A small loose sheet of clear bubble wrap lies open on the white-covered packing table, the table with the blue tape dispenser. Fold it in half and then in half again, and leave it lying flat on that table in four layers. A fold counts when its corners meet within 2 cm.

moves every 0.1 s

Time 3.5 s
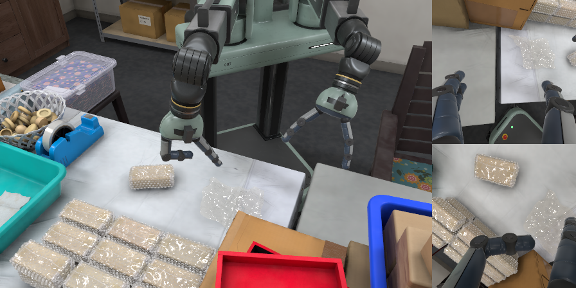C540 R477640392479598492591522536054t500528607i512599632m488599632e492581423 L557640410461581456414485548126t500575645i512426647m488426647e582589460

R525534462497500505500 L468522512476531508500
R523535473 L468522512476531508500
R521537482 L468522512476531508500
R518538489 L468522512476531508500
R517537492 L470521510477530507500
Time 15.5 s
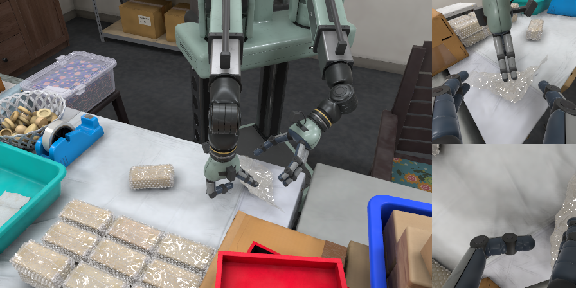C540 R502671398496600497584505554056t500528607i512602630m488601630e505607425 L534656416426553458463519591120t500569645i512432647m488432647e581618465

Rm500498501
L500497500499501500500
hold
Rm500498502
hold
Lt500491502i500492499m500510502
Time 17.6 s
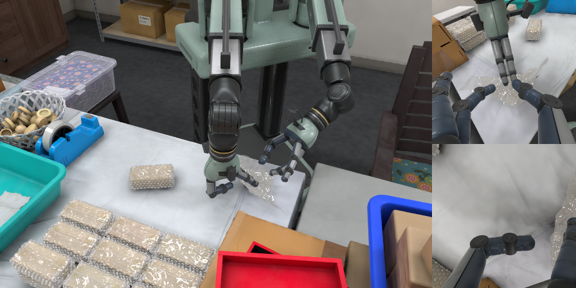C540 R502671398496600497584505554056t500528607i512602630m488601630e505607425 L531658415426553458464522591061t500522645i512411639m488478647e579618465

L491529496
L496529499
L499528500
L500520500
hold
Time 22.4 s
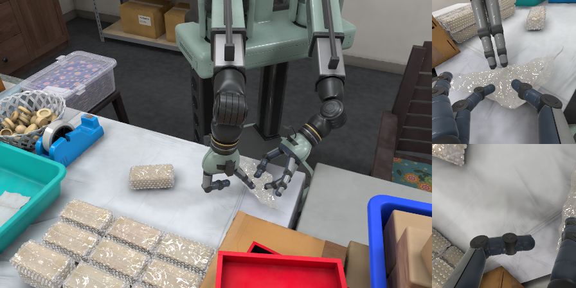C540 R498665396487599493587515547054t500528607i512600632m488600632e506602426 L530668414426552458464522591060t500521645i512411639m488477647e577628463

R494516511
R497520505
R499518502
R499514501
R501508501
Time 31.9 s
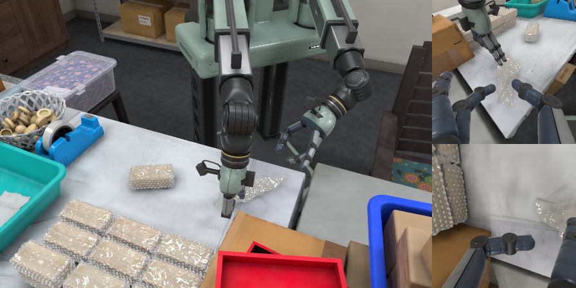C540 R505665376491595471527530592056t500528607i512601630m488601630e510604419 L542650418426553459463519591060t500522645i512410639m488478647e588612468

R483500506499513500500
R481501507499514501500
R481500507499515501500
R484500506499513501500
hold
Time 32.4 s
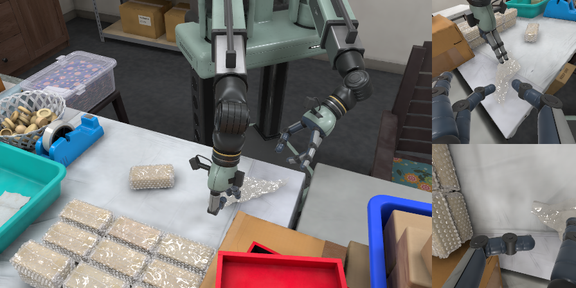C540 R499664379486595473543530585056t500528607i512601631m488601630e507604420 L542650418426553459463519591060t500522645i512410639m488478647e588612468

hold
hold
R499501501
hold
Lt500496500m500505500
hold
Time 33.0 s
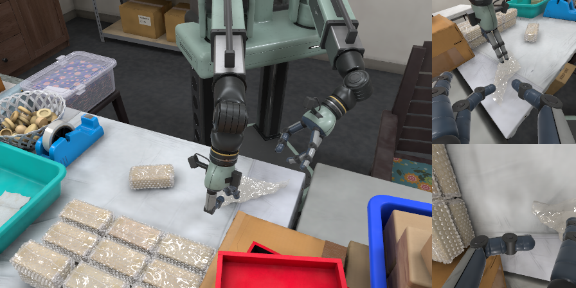C540 R497664379485595474546530583056t500528607i512601631m488601630e507604420 L542650418426553459463519591059t500521645i512410639m488479647e588612468

hold
Lm500502500
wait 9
L501499501
hold
hold
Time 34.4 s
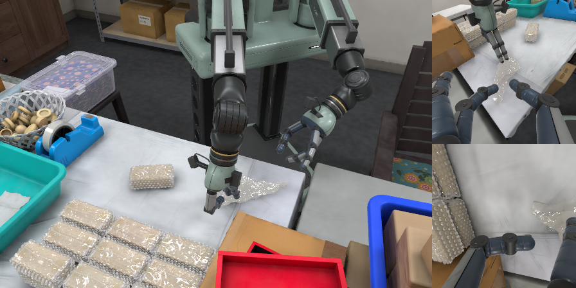C540 R497664379485595474546530583056t500528607i512601631m488601630e507604420 L542650419426553459463519591054t500518645i512410639m488483647e588612468

L500499500
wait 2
L489505489497504501500
L477512479495508503500
L468518471493512504500
L467520470493512504500
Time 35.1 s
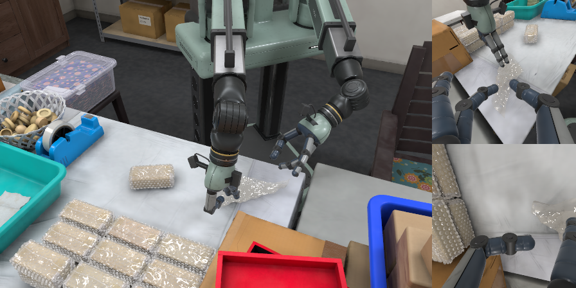C540 R497664379485595474546530583056t500528607i512601631m488601630e507604420 L537652414422550462469522593054t500518645i512410639m488483647e585616461

L471520477495509502500
L476519485497505501500
L484519493
L490520498
L495520500
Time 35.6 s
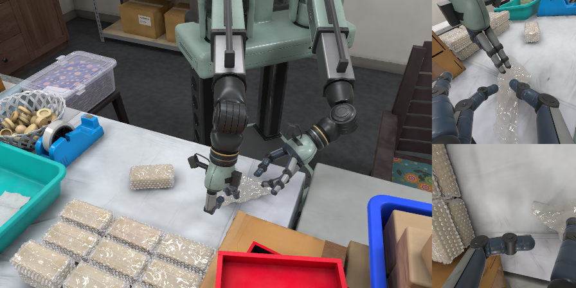C540 R497664379485595474546530583056t500528607i512601631m488601630e507604420 L528661407418547467476526594054t500518645i512410639m488483647e579625452

L498521500
L500521501
L500520501
L500514501
hold
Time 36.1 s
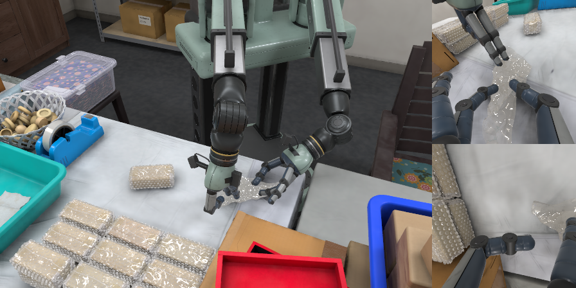C540 R497664379485595474546530583056t500528607i512601631m488601631e507604420 L527668408418546466476526594053t500517645i512410639m488483646e579632452

hold
hold
R498486497
R495474495500502500500
R484469493502510498500
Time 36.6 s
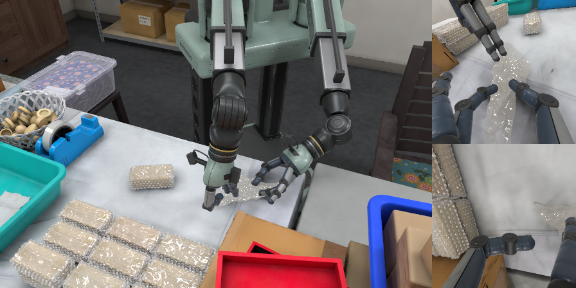C540 R496660378485595474547530583055t500528607i512600632m488600632e506601420 L527668408418546466476526593053t500517645i512410639m488483646e579632452

R471474493505521496500
R459482494507531493500
R452488496508537492500
R449495505507539492500
R448502514506539493500
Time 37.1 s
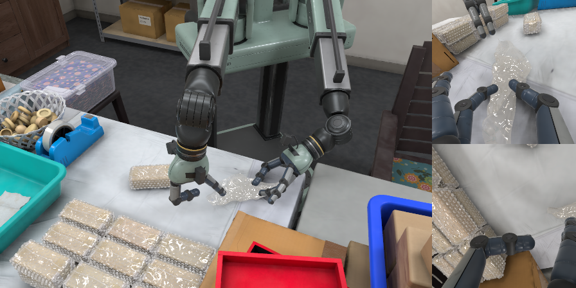C540 R479654378486598489581518556054t500528607i512600632m488600632e493594410 L527668408418546466476526593053t500517645i512410639m488483646e579632452

R448508522504538493500
R450513525503536493500
R461521522502528495500
R473527515502518497500
R486523508
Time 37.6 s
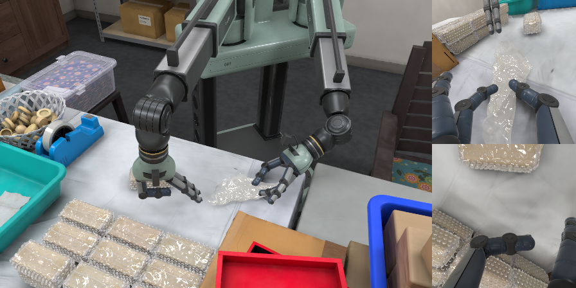C540 R463662386491600498597509520054t500528607i512600632m488600632e476598412 L527668408418546466476526593053t500517645i512410639m488483646e579632452

R494514503
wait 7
R500500499
hold
hold
hold
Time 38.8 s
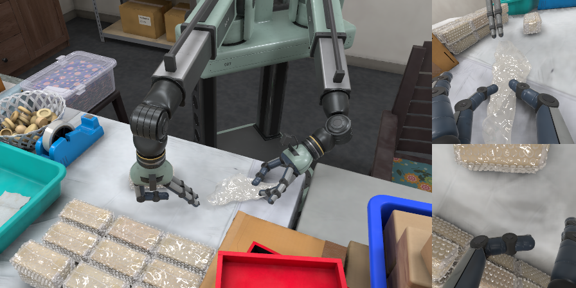C540 R462664387491600498598509519054t500528607i512600632m488600632e474602412 L527668408418546466476526593053t500517645i512410639m488483646e579632452

R505510498
R511520497500499499500
R518522498500498499500
R524517500500496499500
R529510503500495499500
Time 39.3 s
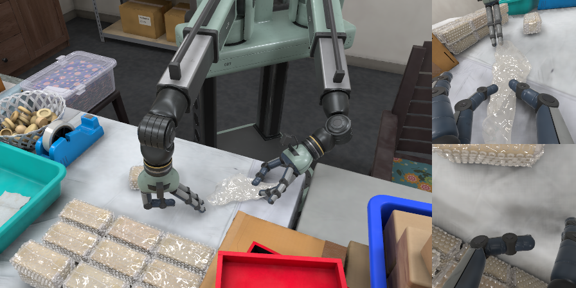C540 R467670386492600498597508521054t500528607i512600632m488600632e477606412 L527668408418546466476526593053t500517645i512410639m488483646e579632452

R532505505500495499500
R531502506500495499500
R530501508501495499500
R528500510501495499500
R526499510
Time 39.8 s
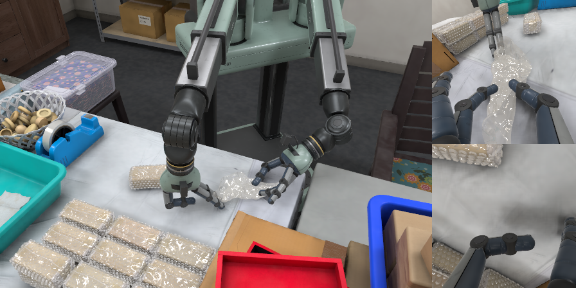C540 R479672389493600498596507528054t500528607i512599632m488600632e487608415 L527668408418546466476526593053t500517645i512410639m488483646e579632452

R519499508500497500500
hold
hold
hold
hold
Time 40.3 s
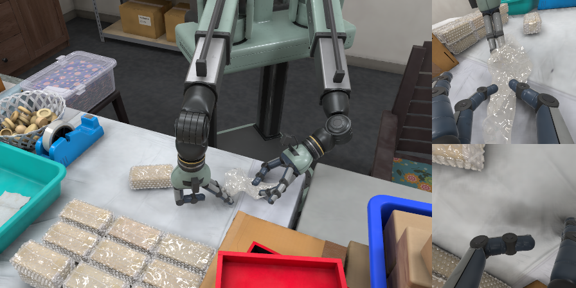C540 R483671391493600498595507530054t500528607i512599632m488600632e491607417 L527668408418546466476526593053t500517645i512410639m488483646e579632452

R501489500
R502478500500499502500
R503470500
R505470500499498503500
R511479502499498502500
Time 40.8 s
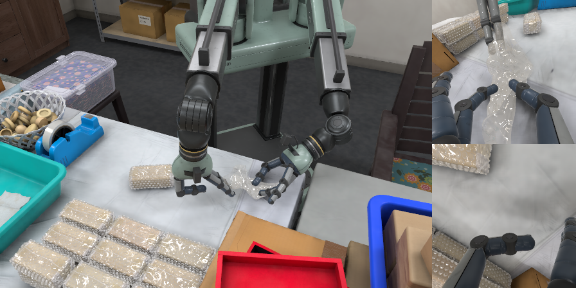C540 R484663391491600497594509531054t500528607i512599632m488600632e492601418 L527668408418546466476526593053t500517645i512410639m488483646e579632452

R518489504500497501500
R523498507500497500500
R525503508501497499500
R524506509501498498500
R524508509502499497500
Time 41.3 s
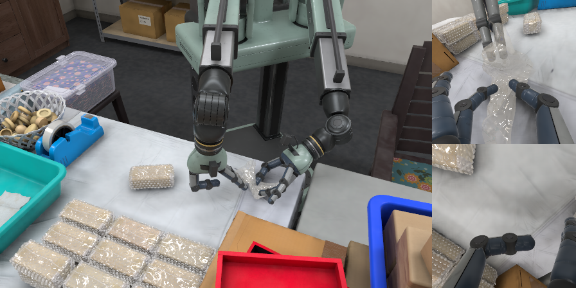C540 R493662394492600497593509535054t500528607i512599632m488600632e499600420 L527668408418546466476526593053t500517645i512410639m488483646e579632452

R522507509501500496500
R522505508501500497500
R522502508
R522499508
R522498508
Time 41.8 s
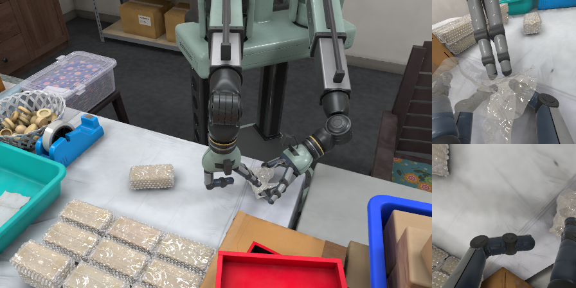C540 R502664398495600498594505535054t500528607i512599632m488599632e505601423 L527668408418546466476526593053t500517645i512410639m488483646e579632452

R521497507
R515498505
hold
hold
hold
hold
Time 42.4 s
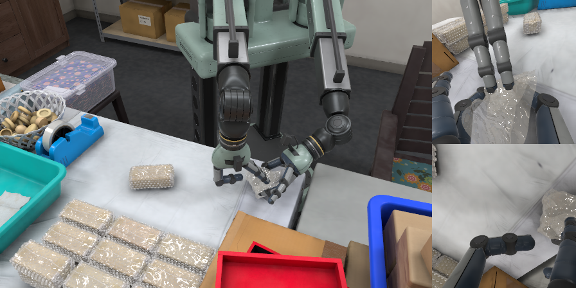C540 R506663399495600498594505535054t500528607i512599632m488599632e509601425 L527668408418546466476526593053t500517645i512410639m488483646e579632452

R493500497
R485500495
R479503493
R478507493
R479511493500500501500
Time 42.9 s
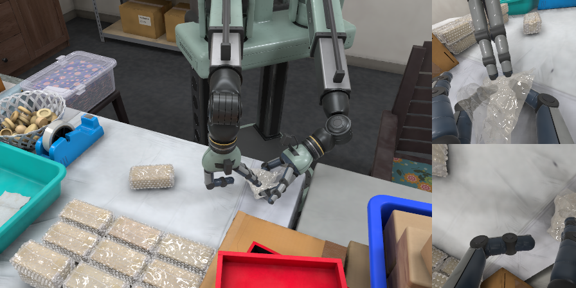C540 R500665398495600498594505535054t500528607i512599632m488599632e505601424 L527668408418546466476526593053t500517645i512410639m488483646e579632452

R482513494499500503500
R486514495498500505500
R490514497498500506500
R495511498
hold
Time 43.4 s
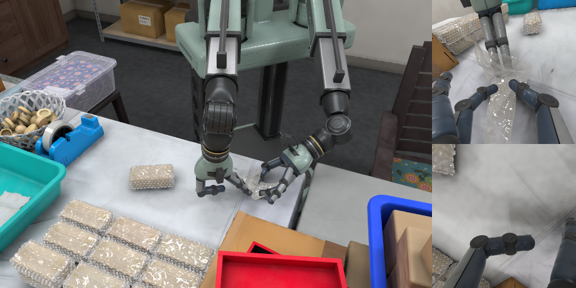C540 R495670396490599497593511535054t500528607i512599632m488600631e502606423 L527668408418546466476526593053t500517645i512410639m488483646e579632452

hold
hold
hold
R503492500500500500500
R507484501500500499500
R514482503501500497500
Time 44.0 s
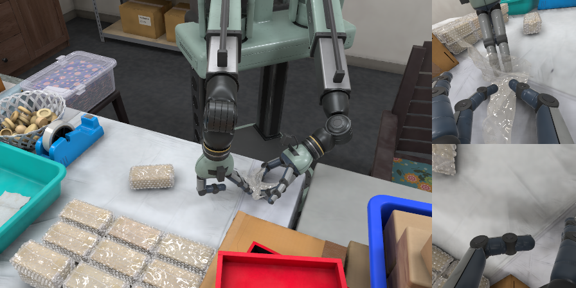C540 R496667396491600496593510535054t500528607i512599632m488599632e503605423 L527668408418546466476526593053t500517645i512410639m488483646e579632452

R520485506501500496500
R525491508
R527496509
R527501509
R525506509500500501500
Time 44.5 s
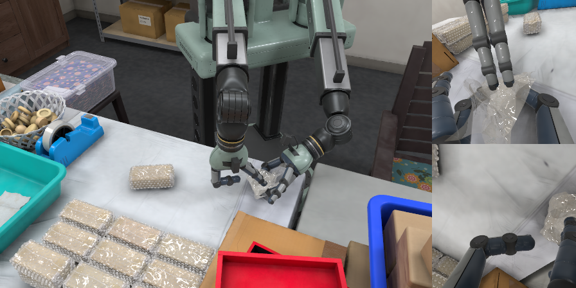C540 R506665399494600497593507535054t500528607i512599632m488599632e508602426 L527668408418546466476526593053t500517645i512410639m488482646e579632452

R523510508500500502500
R521513507499500503500
R517512506
R510509504
R502503501
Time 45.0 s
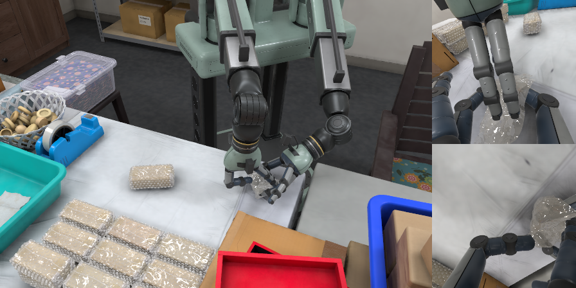C540 R513668402492600497593509535055t500528607i512600631m488600632e515605429 L527668408418546466476526593053t500517645i512410639m488482646e579632452

R495498498500499500500
R489494495501500499500
R484491493501500498500
R481491492
R480493492
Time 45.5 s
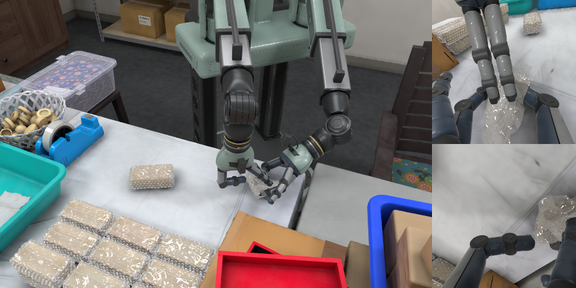C540 R508666400494600498593506535055t500528607i512601631m488600631e511603427 L527668408418546466476526593053t500517645i512410639m488482646e579632452

R480495493
R480498493500500501500
R480500493500500502500
R481503494499500503500
R482506494498500505500
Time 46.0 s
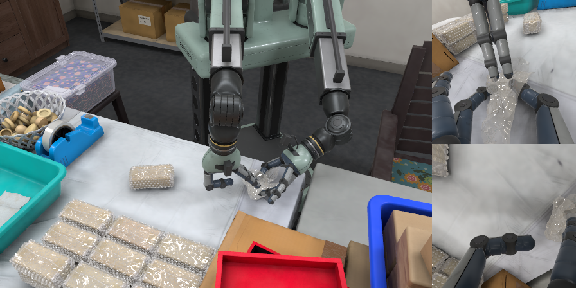C540 R500666397493600497593508535055t500528607i512601631m488600631e505602424 L527668408418546466476526593053t500517645i512410639m488482646e579632452

R485509495498500505500
R490511496498500505500
R494512497
R497509498
hold
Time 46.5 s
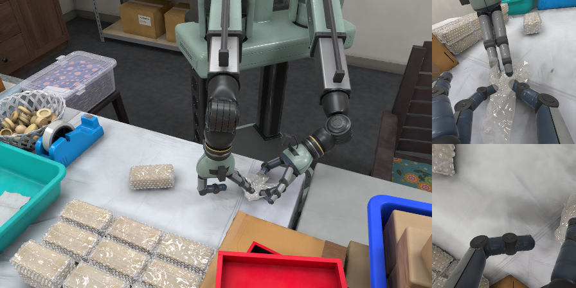C540 R496669396490599496593511535058t500528607i512603629m488603628e503605424 L527668408418546466476526593053t500517645i512410639m488482646e579632452

hold
hold
hold
R497502499
R494500498t500500499
R491500496
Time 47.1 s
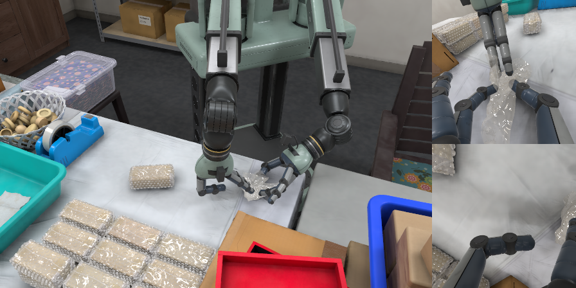C540 R495669396490599496593511535058t500528607i512603629m488604628e502605423 L527668408418546466476526593053t500517645i512410639m488482646e579632452

R489500495
R488501495
R488501495
R489501496
R490502496
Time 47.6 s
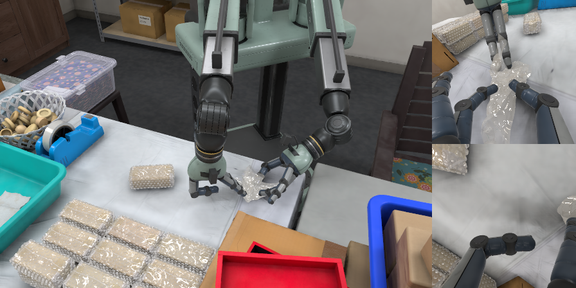C540 R491669394489599495593512535056t500528606i512601631m488602630e499605422 L527668408418546466476526593053t500517645i512410639m488482646e579632452

R493505497499500502500
R496507498499500503500
R498506499
Rt500500501
hold
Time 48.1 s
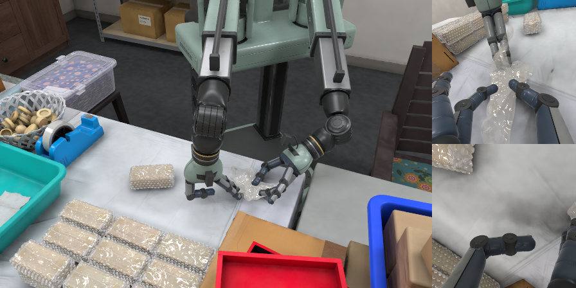C540 R489670394488599495593513535057t500528606i512604628m488600632e498606421 L527668408418546466476526593053t500517645i512410639m488482646e579632452

hold
hold
L500496499500500500500
L498489499
L492489497
L486492495
